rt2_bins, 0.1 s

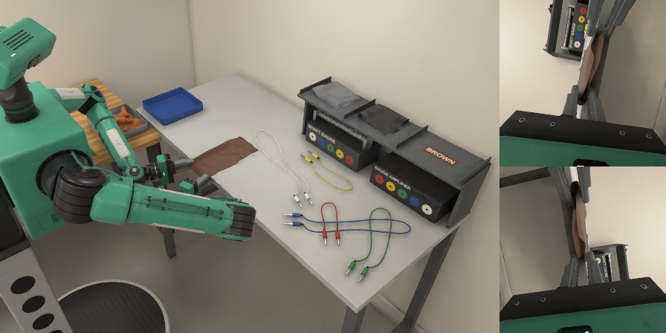R 544 -39 837, 94 33 -2, 1 0 100, 15. L 549 65 843, 94 -34 -1, -1 -1 -100, 15. Base. Camera -85 -1068 1891, 49 60 -64, 77 -63 0

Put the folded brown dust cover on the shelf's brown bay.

0 128 128 129 128 128 128 230 128 128 128 128 128 128 229 128 128 128
